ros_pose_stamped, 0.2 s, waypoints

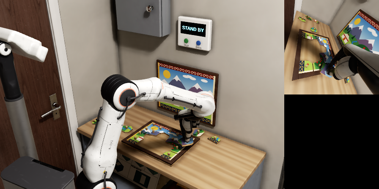R 597 -135 94, 4 2 -100, 75 66 4, 0, tips 21 53 177, 23 81 179, 9 63 91, -14 60 82, -31 59 74. Base. Camera -583 -567 952, 78 44 -45, 47 -88 -5
pose: {position: {x: 0.5972, y: -0.1355, z: 0.0944}, orientation: {x: 0.414, y: 0.910, z: 0.015, w: 0.014}}
gripper: {position: 0.0000}
thumb: {thumb_x: 0.0214, thumb_y: 0.0526, thumb_z: 0.1774}
index: {index_x: 0.0234, index_y: 0.0806, index_z: 0.1791}
middle: {middle_x: 0.0091, middle_y: 0.0626, middle_z: 0.0915}
ring: {ring_x: -0.0139, ring_y: 0.0598, ring_z: 0.0819}
little: {little_x: -0.0309, little_y: 0.0590, little_z: 0.0743}
base: {forward: 0.0000, left: 0.0000, turn_left: 0.000}

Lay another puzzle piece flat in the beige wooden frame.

pose: {position: {x: 0.6133, y: -0.0869, z: 0.0916}, orientation: {x: 0.296, y: 0.955, z: 0.022, w: 0.008}}
gripper: {position: 0.0005}
thumb: {thumb_x: 0.0223, thumb_y: 0.0619, thumb_z: 0.1745}
index: {index_x: 0.0245, index_y: 0.0721, index_z: 0.1765}
middle: {middle_x: 0.0090, middle_y: 0.0625, middle_z: 0.0912}
ring: {ring_x: -0.0141, ring_y: 0.0601, ring_z: 0.0818}
little: {little_x: -0.0305, little_y: 0.0589, little_z: 0.0742}
